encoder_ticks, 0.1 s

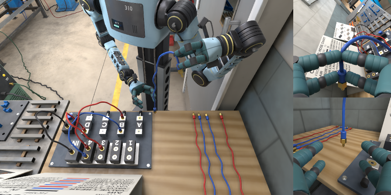R joints -18 14 -58 100 -33 10 115, 243 176 940, 44 90 -3, 90 -44 0, 60, tips 18 -38 131, 19 38 131, -19 38 131, -19 -38 131. L joints -6 25 70 138 116 -97 18, 311 324 1282, 68 -71 -18, -59 -37 -72, 0, tips 19 7 107, 19 -8 107, -19 -11 108, -19 12 107. Torso joints 806. Base. Camera 670 483 1591, -52 -38 -77, -53 84 -6
1845,2207,1393,3191,1672,2158,3351,60,18,-38,131,19,38,131,-19,38,131,-19,-38,131,1980,2329,2841,3618,3372,940,2254,0,19,7,107,19,-8,107,-19,-11,108,-19,12,107,806,0,0,2048

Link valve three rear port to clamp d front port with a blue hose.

1845,2207,1393,3191,1672,2158,3351,60,18,-38,131,19,37,131,-19,39,132,-19,-38,131,1980,2329,2841,3618,3371,941,2254,0,19,1,102,19,2,99,-19,0,100,-19,1,100,806,0,0,2048
